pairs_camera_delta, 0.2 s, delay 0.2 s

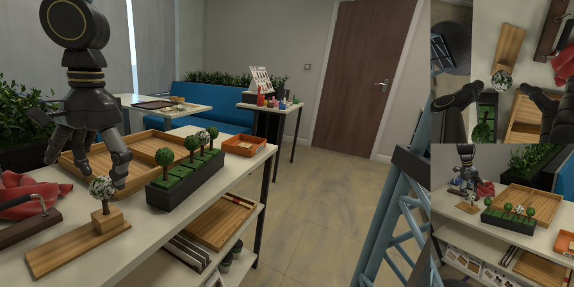R -241 61 462, -4 94 33, -89 -19 42, 75, tips 0 -51 176, 30 125 157, 0 48 178, -30 116 164. Camera 364, 4 -94 -34

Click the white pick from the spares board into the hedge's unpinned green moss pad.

position x=-2 y=+24 z=+8 rotation rx=+0.2 ry=+0.0 rz=+0.2 grip=-1 thumb thumb_x=+0 thumb_y=+0 thumb_z=+0 index index_x=+0 index_y=+0 index_z=+0 middle middle_x=+0 middle_y=-1 middle_z=+0 ring ring_x=+0 ring_y=+5 ring_z=-5
